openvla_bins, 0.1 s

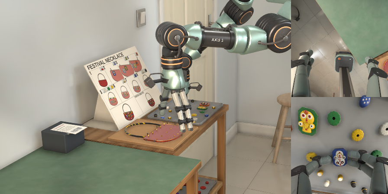R 169 69 2147, 5 96 29, -19 29 -94, 35, tips 0 -27 129, 12 25 130, -12 25 130. L 79 60 1362, 5 96 29, -41 -25 88, 126, tips 0 75 145, 12 -74 147, -12 -74 147. Base. Camera 699, -4 -96 -29

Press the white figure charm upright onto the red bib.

128 127 127 128 128 128 75 128 128 128 128 128 128 128 129 129 128 128 128 128 128 128 255 128 128 128 128 128 128 128 128 128 128 128 128
